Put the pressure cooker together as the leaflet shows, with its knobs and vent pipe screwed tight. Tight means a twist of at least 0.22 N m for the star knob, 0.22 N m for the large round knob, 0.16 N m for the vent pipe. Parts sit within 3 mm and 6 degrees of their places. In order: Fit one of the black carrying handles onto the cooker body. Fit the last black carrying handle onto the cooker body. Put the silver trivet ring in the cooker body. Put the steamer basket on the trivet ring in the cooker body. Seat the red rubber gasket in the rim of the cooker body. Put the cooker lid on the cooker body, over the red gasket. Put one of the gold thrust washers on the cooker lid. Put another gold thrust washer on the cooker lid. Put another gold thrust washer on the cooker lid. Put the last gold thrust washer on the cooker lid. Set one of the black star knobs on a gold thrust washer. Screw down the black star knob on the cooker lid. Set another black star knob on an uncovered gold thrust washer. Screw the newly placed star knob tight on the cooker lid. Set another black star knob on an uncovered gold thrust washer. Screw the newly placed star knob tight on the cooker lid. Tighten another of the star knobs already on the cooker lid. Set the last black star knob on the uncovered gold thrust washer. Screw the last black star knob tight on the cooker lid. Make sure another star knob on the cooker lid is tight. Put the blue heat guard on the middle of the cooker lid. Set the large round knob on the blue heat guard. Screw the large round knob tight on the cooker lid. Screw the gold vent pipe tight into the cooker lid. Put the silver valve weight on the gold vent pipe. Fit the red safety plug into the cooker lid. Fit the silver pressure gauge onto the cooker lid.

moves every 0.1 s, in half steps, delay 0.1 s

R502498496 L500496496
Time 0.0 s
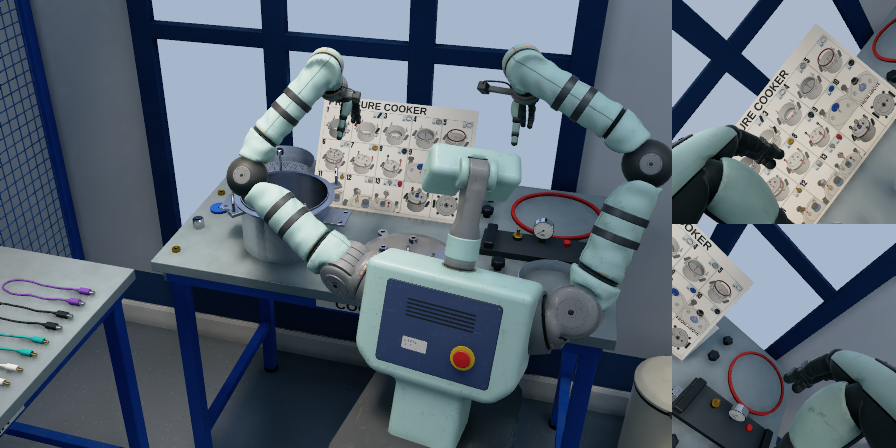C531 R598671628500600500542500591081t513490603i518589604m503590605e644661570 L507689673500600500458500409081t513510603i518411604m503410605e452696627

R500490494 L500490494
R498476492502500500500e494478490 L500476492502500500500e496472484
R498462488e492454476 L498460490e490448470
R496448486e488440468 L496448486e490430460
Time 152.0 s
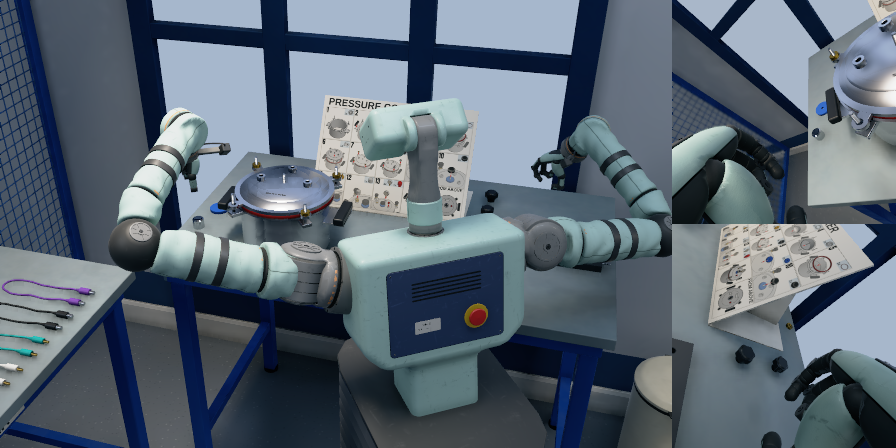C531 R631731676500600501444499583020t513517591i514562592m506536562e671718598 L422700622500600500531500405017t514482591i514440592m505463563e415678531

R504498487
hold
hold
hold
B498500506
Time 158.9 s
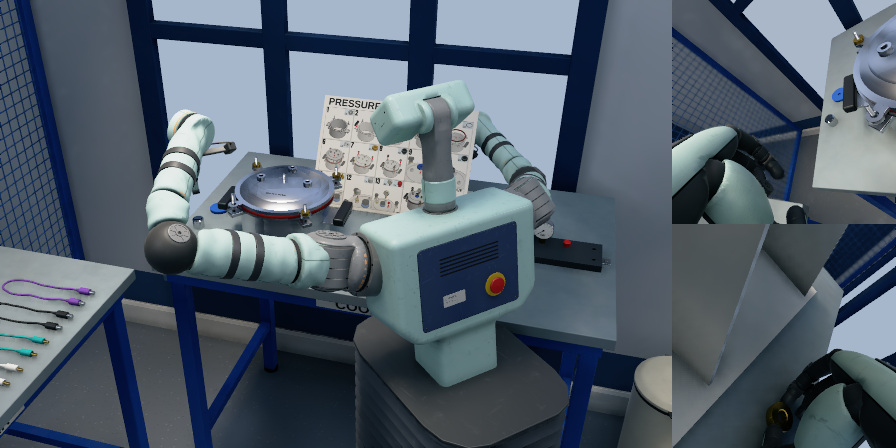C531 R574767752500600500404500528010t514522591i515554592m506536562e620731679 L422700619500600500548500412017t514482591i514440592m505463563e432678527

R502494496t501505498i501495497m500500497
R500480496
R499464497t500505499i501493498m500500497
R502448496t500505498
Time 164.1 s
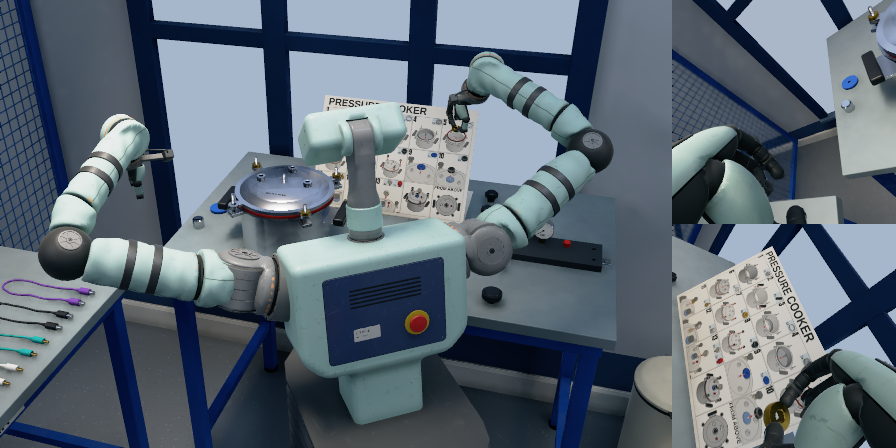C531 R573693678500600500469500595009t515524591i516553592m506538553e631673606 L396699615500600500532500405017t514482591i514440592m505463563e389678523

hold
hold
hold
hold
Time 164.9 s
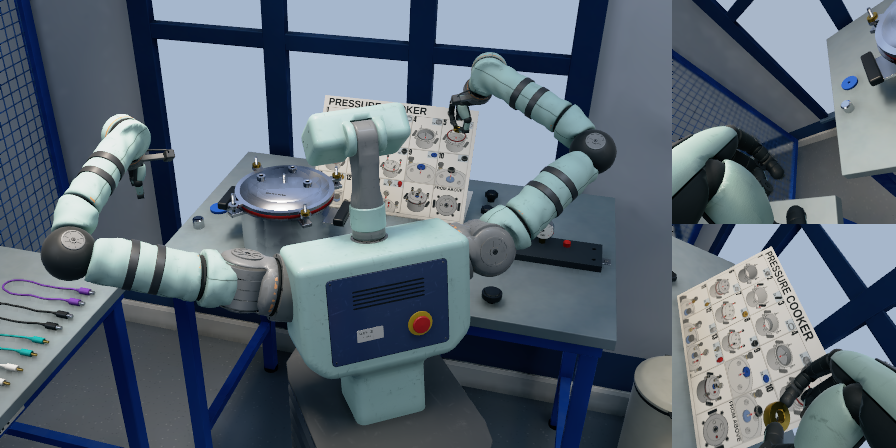C531 R573693678500600500468500595009t515524591i516553592m506538553e631673606 L396699615500600500532500405017t514482591i514440592m505463563e389678523

hold
hold
B501500500
B508496500
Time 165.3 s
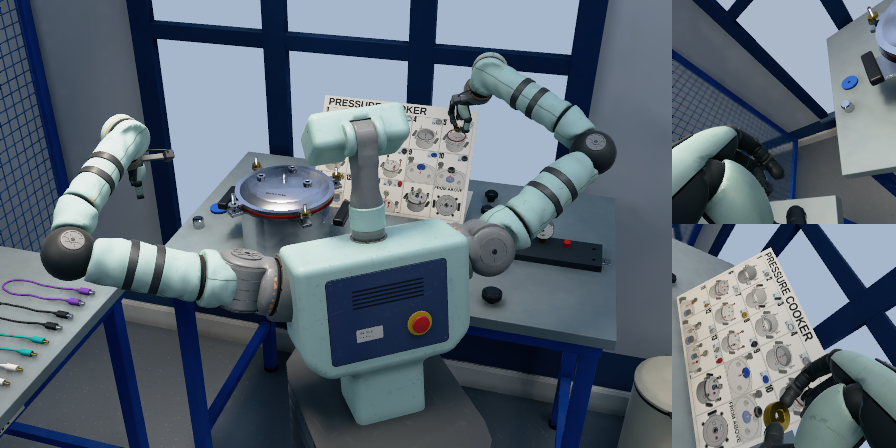C531 R574693678500600500468500595009t515524591i516553592m506538553e631673606 L395700615500600500532500405017t514482591i514440592m505463563e389678523

B518491500
B523488500
B518490499
hold
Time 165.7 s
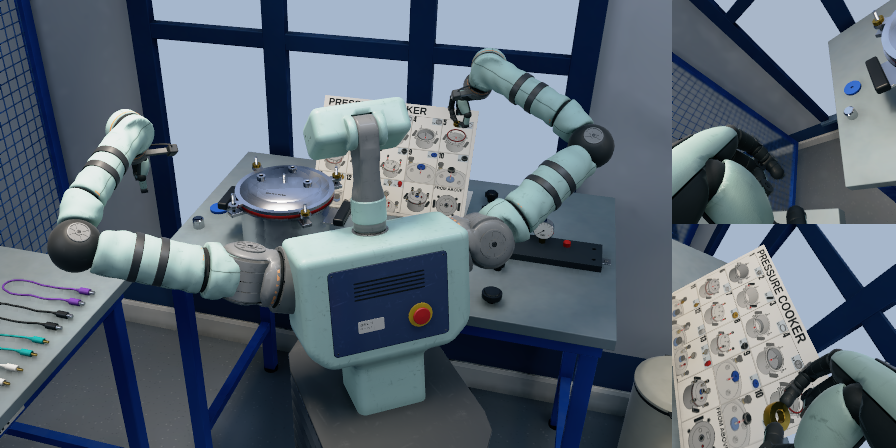C531 R575693687500600500468500595009t515524591i516553592m506538553e632673613 L396700624500600500532500405017t514482591i514440592m505463563e390678531

hold
hold
hold
hold
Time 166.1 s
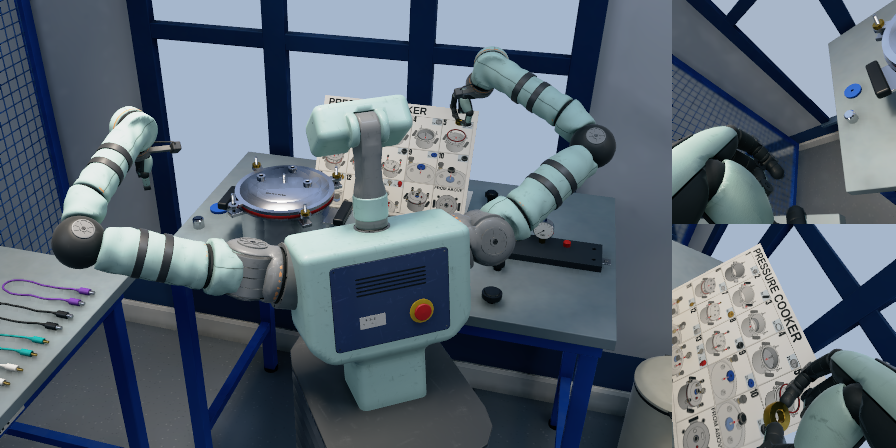C531 R575692685499600501469499595009t515524591i516553592m506538553e633674615 L397699623500600501532501405017t514482591i514440592m505463563e391677532

hold
hold
hold
hold
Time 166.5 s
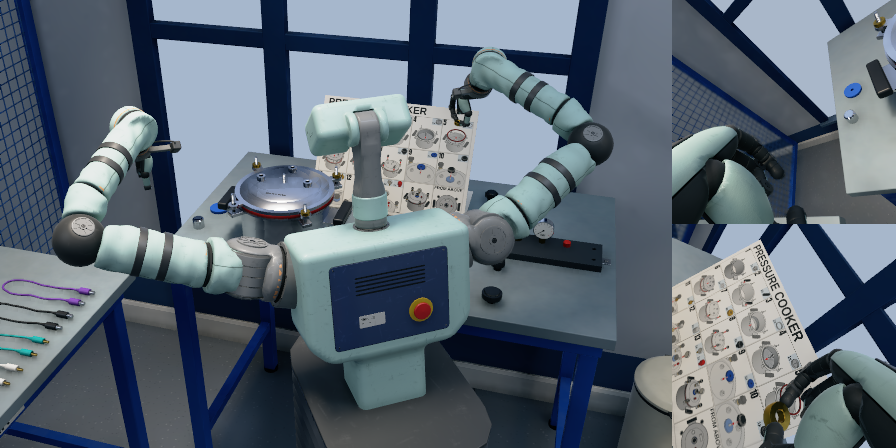C531 R575693688500600500469500595009t515524591i516553592m506538553e632673615 L397700626500600500532500405017t514482591i514440592m505463563e391678533

hold
hold
R501498503
hold
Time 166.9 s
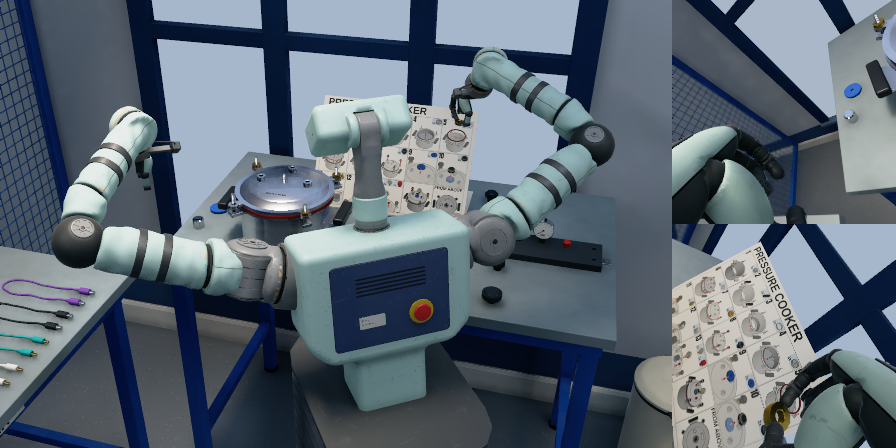C531 R575693687500600500469500595009t515524591i516553592m506538553e633673615 L397700625500600500532500405017t514482591i514440592m505463563e391678533

hold
hold
hold
hold
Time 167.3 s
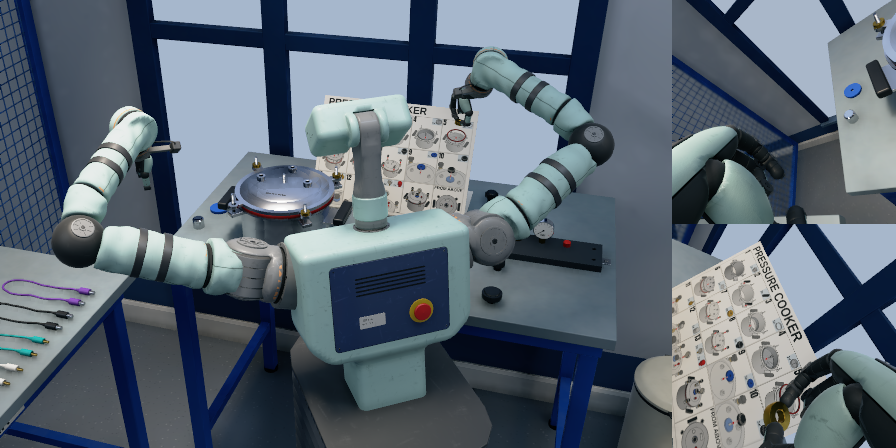C531 R575693687500600500469500595009t515524591i516553592m506538553e633673615 L397700625500600500532500405017t514482591i514440592m505463563e391678532

B500502497
B499509488
B498519475
R492494493501500498500t501505498i500493496 B498528462
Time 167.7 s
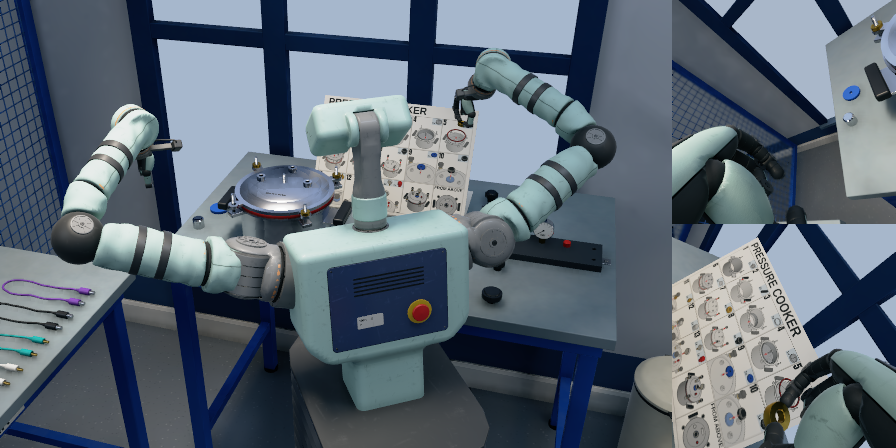C531 R578693685499600500471500596009t515524591i516553592m506538553e632673613 L398699628499600500529500404017t514482591i514440592m505463563e389678534

B497536451
R493494494 B496544442
B497549435
B497553429
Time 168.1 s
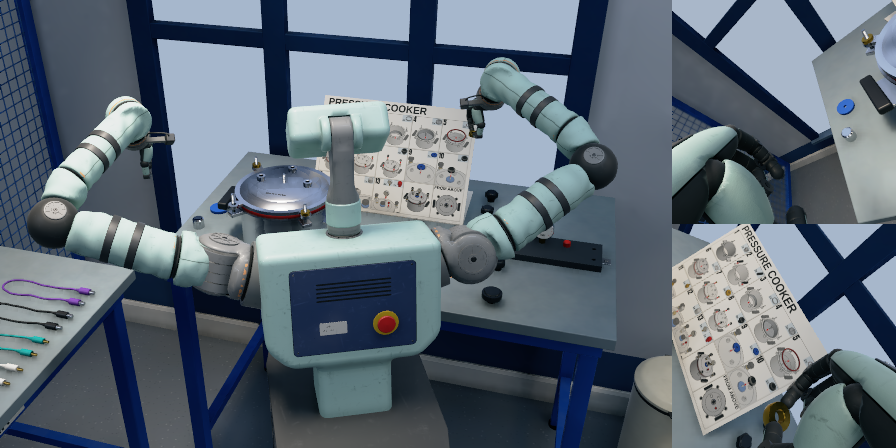C531 R582693668500600500487500599009t516523591i515553592m506538553e626673590 L395699639500600500514500401017t514482591i514440592m505463563e374678547

B497555426
B497555426
B497553428
B496550433
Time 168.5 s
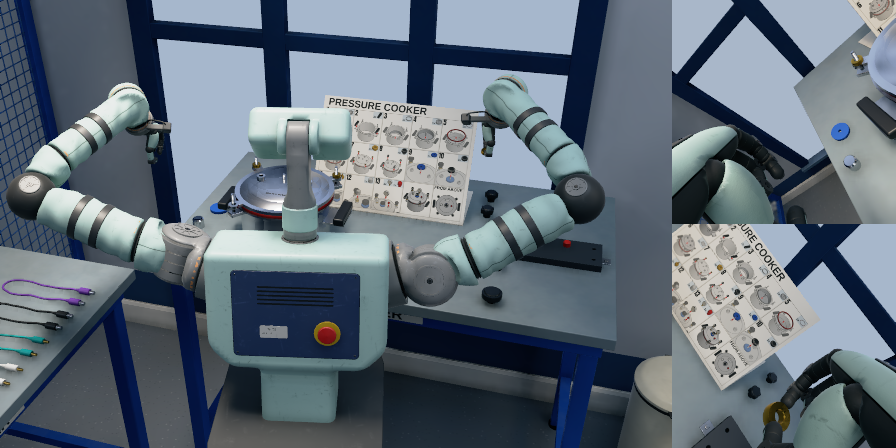C531 R585693644500600500509500600009t516523591i515553592m506538553e611673559 L397700658500600500491500400017t514482591i514440592m505463563e356678573

B497545440
B497538449
B497530460
B498521472
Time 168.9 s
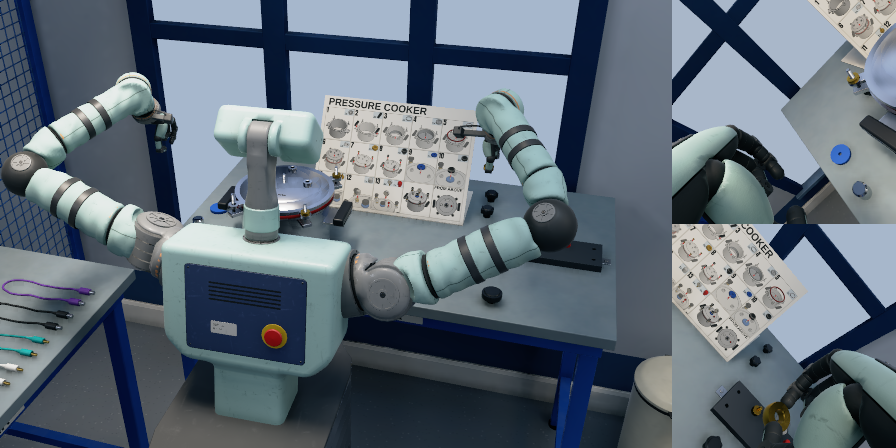C531 R583693625501600500526500596009t516523591i515553592m506538553e594673535 L400700672500600500474500403017t514482591i514440592m505463563e346678597

B499511484
hold
hold
R503498497
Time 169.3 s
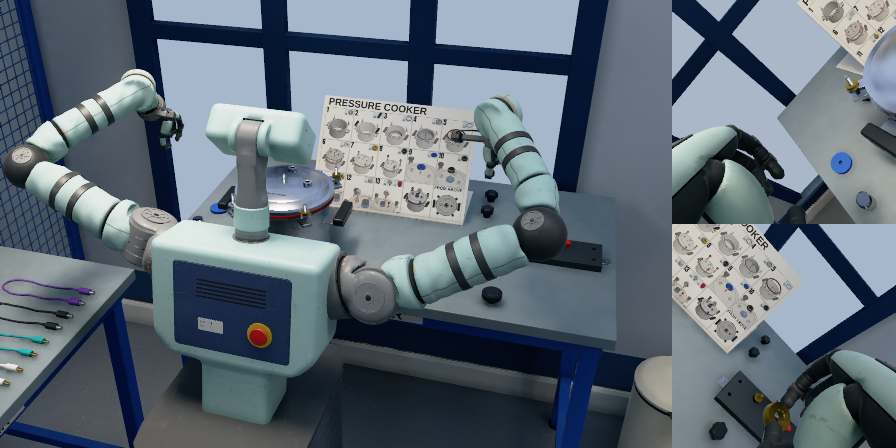C531 R584693620500600500530500595009t516523591i515553592m506538553e588673528 L403700675500600500470500405017t514482591i514440592m505463563e343678604

hold
hold
hold
hold
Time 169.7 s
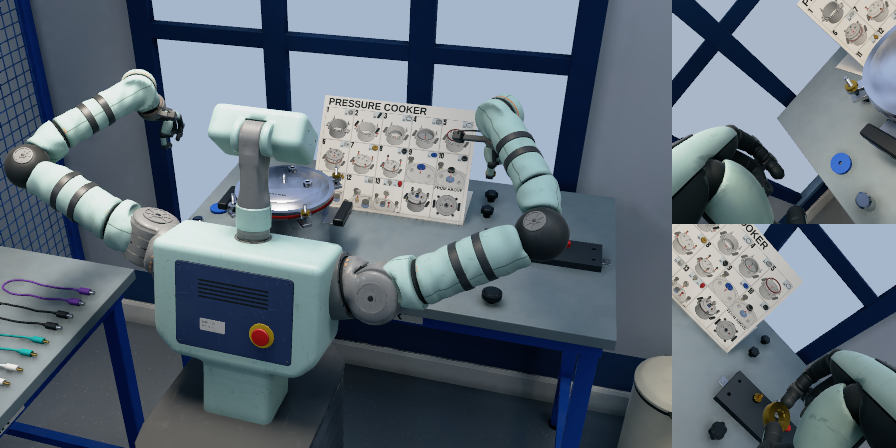C531 R584693621500600500530500595009t516523591i515553592m506538553e588673529 L402700675500600500470500405017t514482591i514440592m505463563e343678604

hold
R501498496
R501498496
R499498496
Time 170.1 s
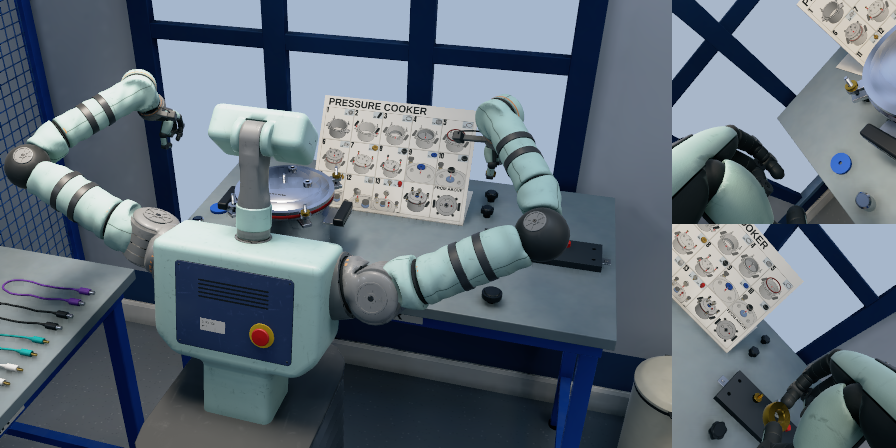C531 R584693620500600500530500595009t516523591i515553592m506538553e588673529 L403700675500600500470500405017t514482591i514440592m505463563e343678604

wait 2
Rt499505498
B499500500
B491502502
B478504505
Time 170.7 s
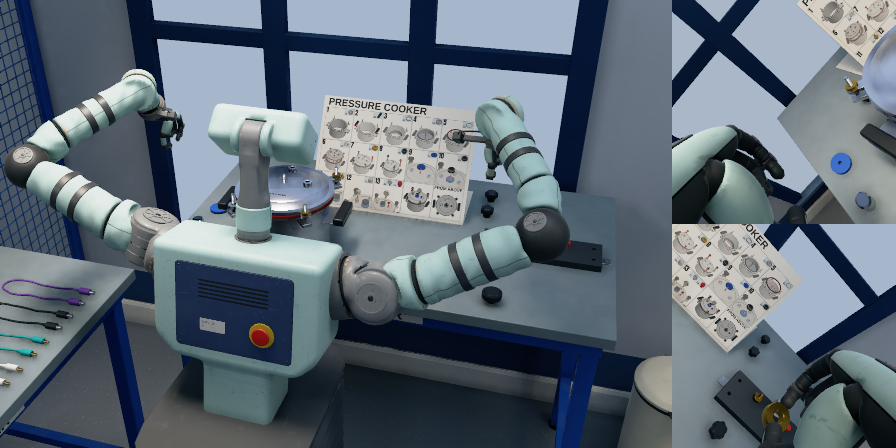C531 R584693620500600500530500595009t515523591i515553591m506538553e588673528 L403700675500600500470500405017t514482591i514440592m505463563e343678603

B469504507
B472504507
B484503504
hold
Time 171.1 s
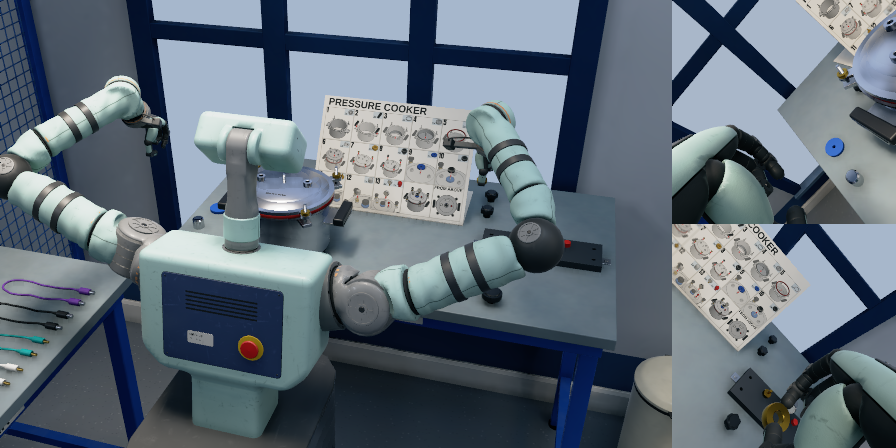C531 R577692611500600501528499596009t515523591i515552591m506538553e583674520 L394699662500600501472501404017t514482591i514440592m505463563e337677590

hold
hold
hold
hold
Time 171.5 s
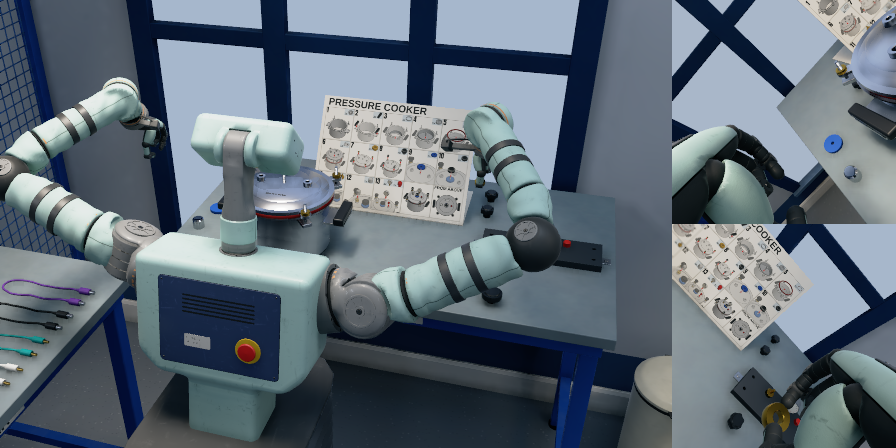C531 R577694613500600499528501596009t515523591i515552591m506538553e582673520 L395701664500600500472500404017t514482591i514440592m505463563e337678591

hold
hold
hold
hold
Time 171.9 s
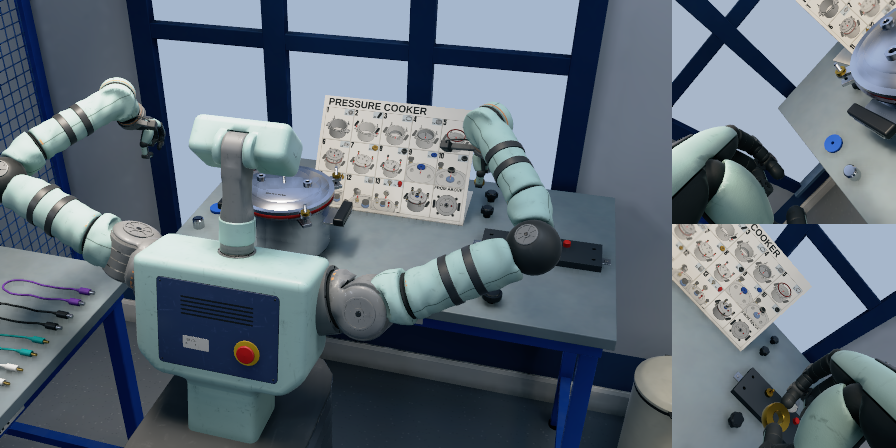C531 R576693611500600500528499596009t515523591i515552591m506538553e582673520 L394699661500600501472501404017t514482591i514440592m505463563e337678590

R498498499
R494496495500498500500
hold
hold
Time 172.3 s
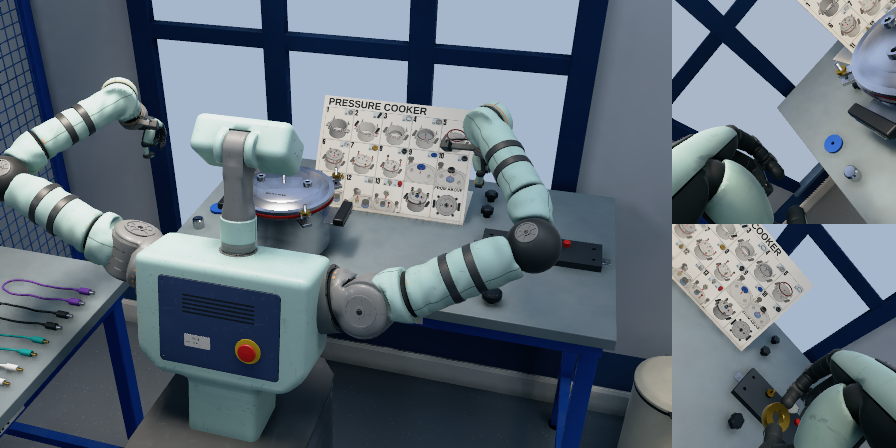C531 R576693612500600500528500596009t515523591i515552591m506538553e582673520 L394700662500600500472500404017t514482591i514440592m505463563e337678590

hold
hold
hold
B499500500
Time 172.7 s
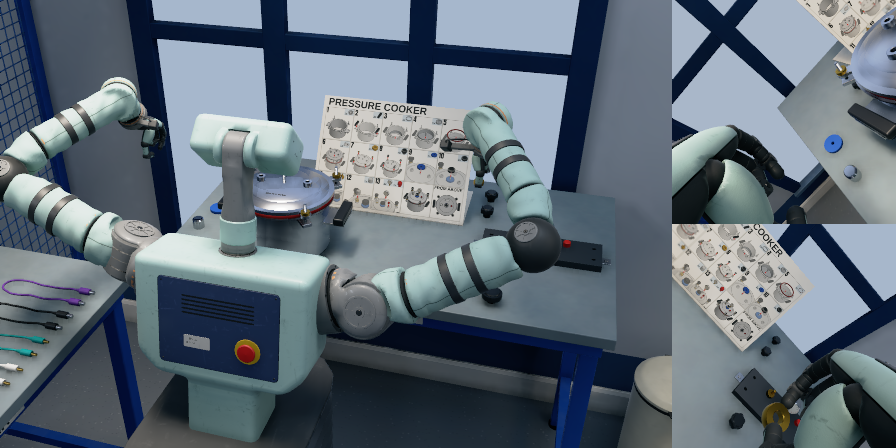C531 R576693612500600500528500596009t515523591i515552591m506538553e582673520 L394700662500600500472500404017t514482591i514440592m505463563e337678590

B491500499
B479499497
Rt499506497i501494498 B473499497
B479499498
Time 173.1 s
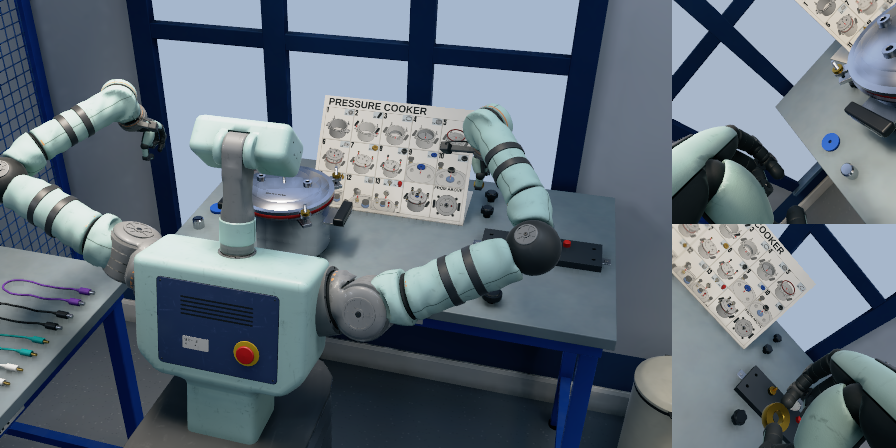C531 R576694609500600499528501596009t515523591i515552591m506538553e581673515 L394701660500600500472500404017t514482591i514440592m505463563e336678586

hold
hold
hold
hold
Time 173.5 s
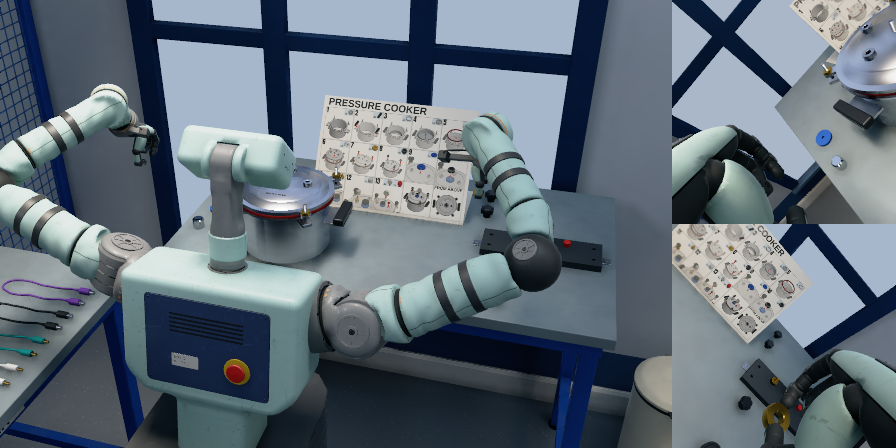C531 R574693600500600500528500596009t514523591i515553592m506538553e580673510 L393699652500600501471501404017t514482591i514440592m505463563e335678582

hold
hold
hold
hold
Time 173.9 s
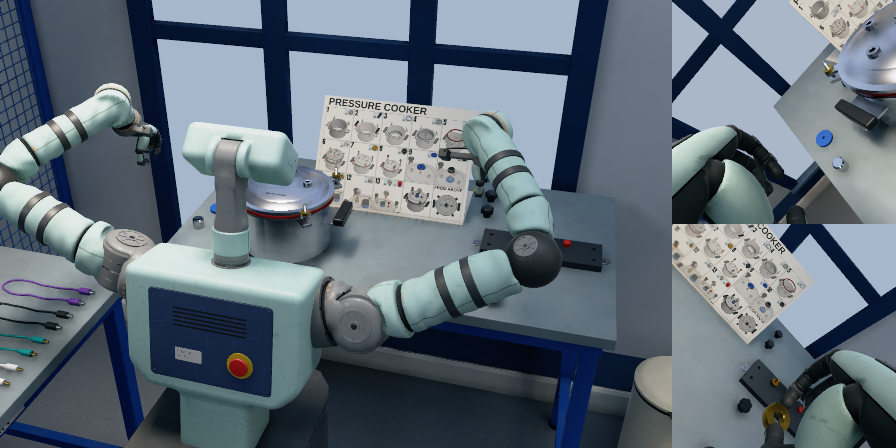C531 R574693601500600500528500596009t514523591i515553592m506538553e580673510 L393699653500600501471501404017t514482591i514440592m505463563e335678581

hold
hold
R495496483500496500500
R489494462500490500500
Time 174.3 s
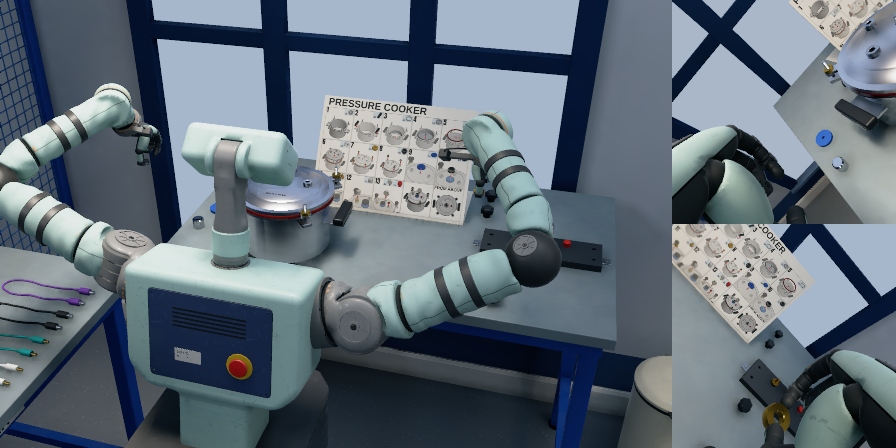C531 R575693602500600499528500596009t514523591i515553592m506538553e580673510 L393700654500600500471500404017t514482591i514440592m505463563e335678582

R484496438500484500500
R480498425500478500500
R483498436500482500500
R487498458498488501500
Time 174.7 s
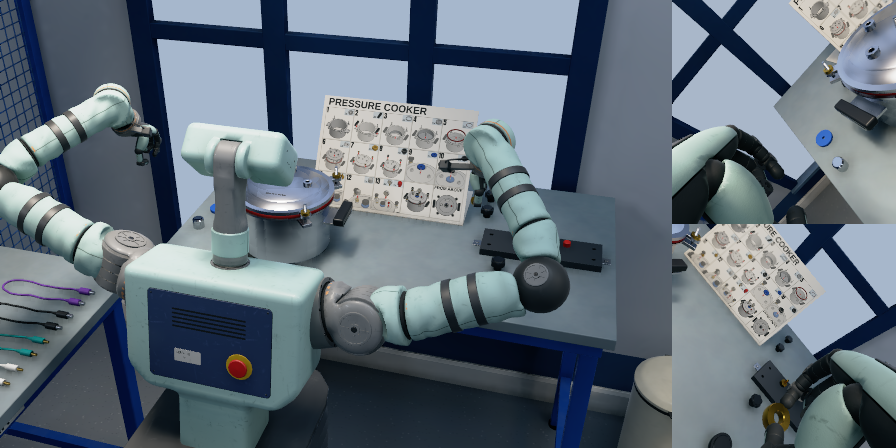C531 R571693590501600501517499599009t514524591i515553592m506538553e584683503 L393700653500600500471500404017t514482591i514440592m505463563e335678582

R492498479
hold
hold
R499496496
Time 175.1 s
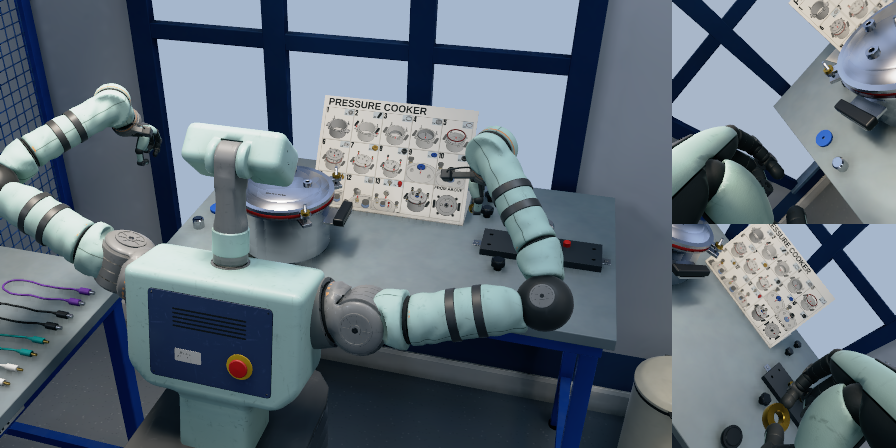C531 R570693585500600500512500599009t514524591i515553592m506538553e585688501 L393700653500600500471500404017t514482591i514440592m505463563e335678582

hold
hold
hold
Re506514513
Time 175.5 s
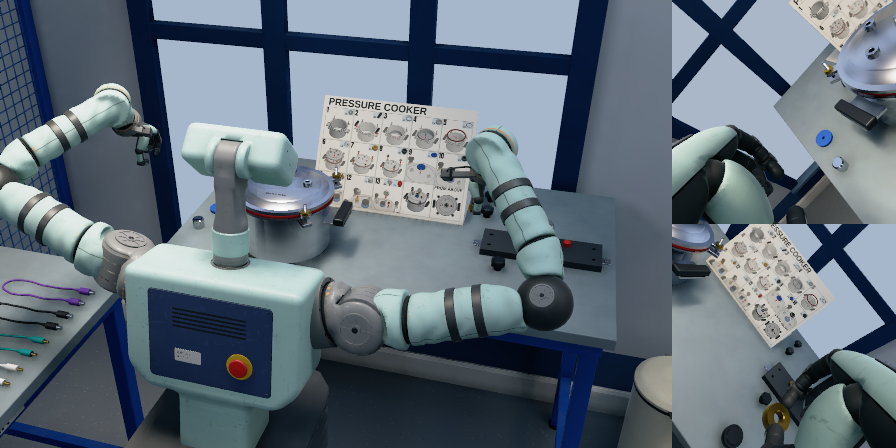C531 R570693585500600500512500599009t514524591i515553592m506538553e585688501 L393700653500600500471500404017t514482591i514440592m505463563e335678582

Re510524520
Re511526522
Re509522522
Re510528526
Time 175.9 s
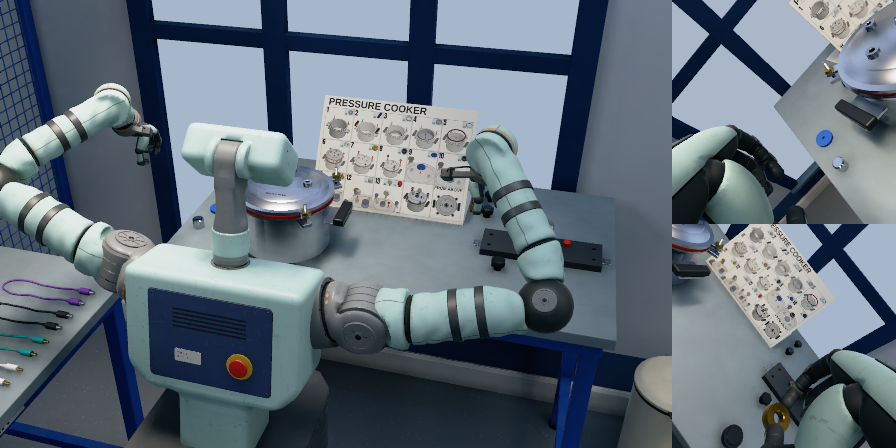C531 R570693585500600500512500599009t514524591i515553592m506538553e586692505 L393700653500600500471500404017t514482591i514440592m505463563e335678582

Re510532533
R499498498500498500500e508532535
R499498498e506524525
hold
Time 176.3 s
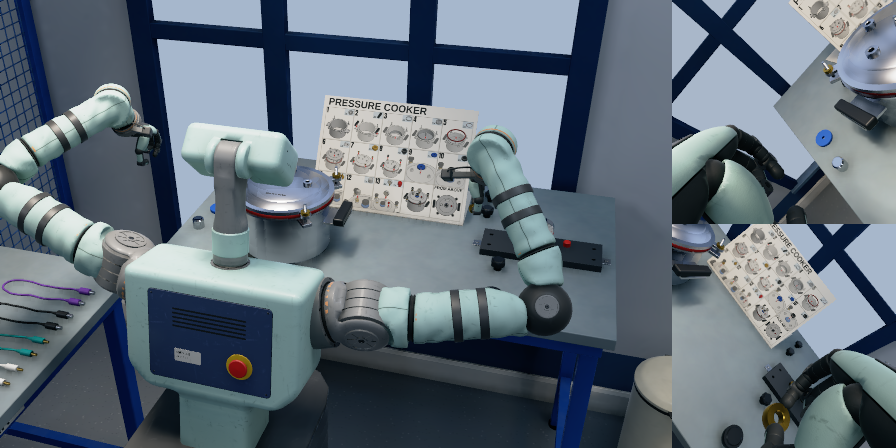C531 R570693585500600500511500599009t514524591i515553592m506538553e588699512 L393700653500600500471500404017t514482591i514440592m505463563e335678582

hold
hold
R485500505500498500500
R467504516500496500500
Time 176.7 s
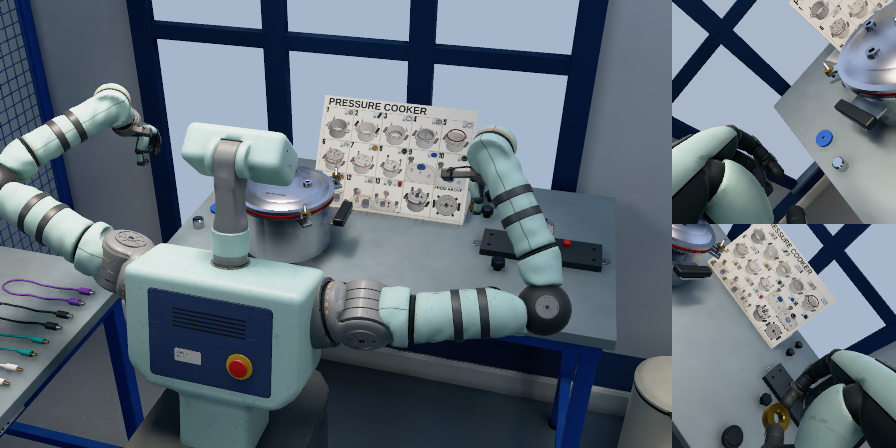C531 R569693585500600500511500599009t514524591i515553592m506538553e588700513 L393700653500600500471500404017t514482591i514440592m505463563e335678582

R444508529500492500500
R423512542502488499500e496462528
R412512547502486499500e496468551
R408510548502486499500e497486580
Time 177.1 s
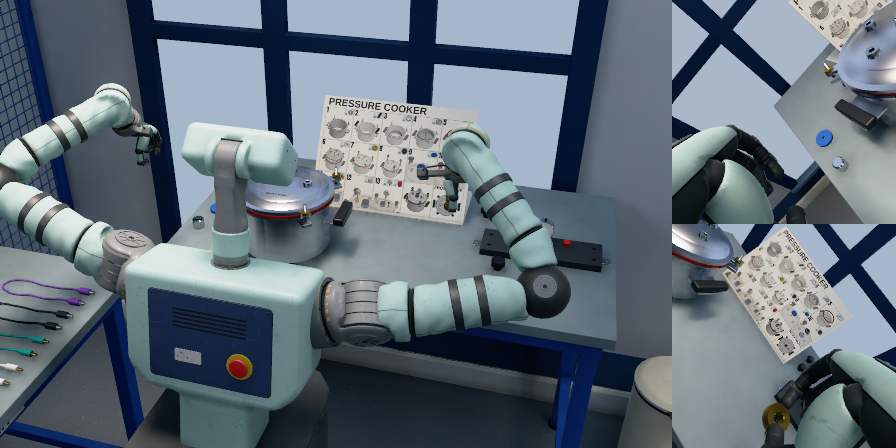C531 R556696593501600499504501600009t514524591i515553592m506538553e588693516 L393700653500600500472500404017t514482591i514440592m505463563e335678582

R404508549502486499500e496504606
R402508550502484499500e486508615
R401506546502484501500e479512611
R402506544502484501500e468508608
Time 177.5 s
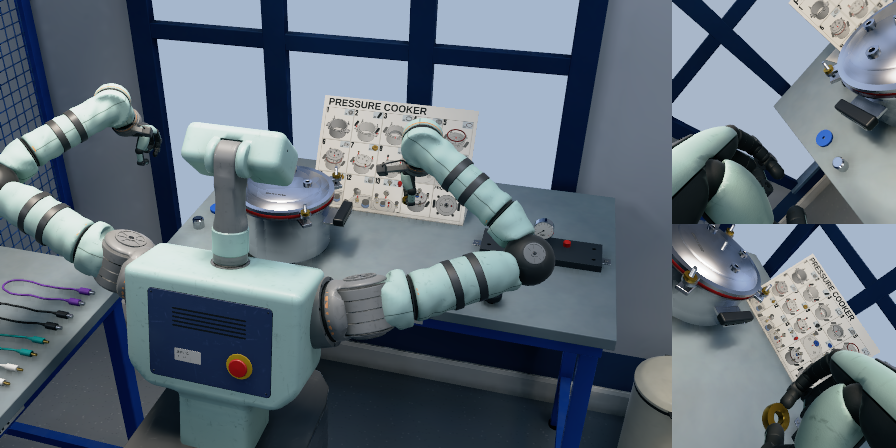C531 R535699604503600499493501600009t514524591i515553592m506538553e586691537 L393700653500600500471500404017t514482591i514440592m505463563e335678582

R402502544502484499500e458502604
R401504544502484499500e449504603
R402506544502484499500e441506597
R402510544502486499500e440510587
